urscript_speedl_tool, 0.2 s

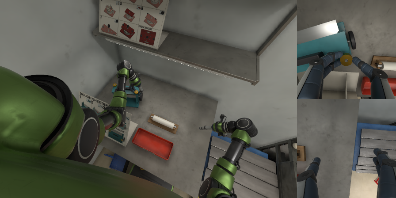R 426 805 261, 8 98 16, 96 -3 -27, 126, tips 0 -75 146, 12 74 147, -12 74 147. L -96 784 573, 0 100 0, 89 0 -45, 24, tips 0 22 146, 12 -18 147, -12 -19 146. Base. Head 26 57. Camera 1808, 0 84 54, 100 0 0

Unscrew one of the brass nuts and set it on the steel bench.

speedl(in_tool([0.000, 0.000, 0.000, 0.00, 0.00, 0.00]), a=5) # right
rq_move(0) # right
set_thumb([0.000, 0.000, 0.000]) # right
set_index([0.000, 0.000, 0.000]) # right
set_middle([0.000, 0.000, 0.000]) # right
speedl(in_tool([0.000, 0.000, 0.000, 0.00, 0.00, -0.02]), a=5) # left
rq_move(244) # left
set_thumb([0.000, -0.094, -0.059]) # left
set_index([0.000, 0.075, -0.041]) # left
set_middle([0.000, 0.076, -0.039]) # left
set_base([0.000, 0.000, 0.00])
set_head([0.00, 0.00])
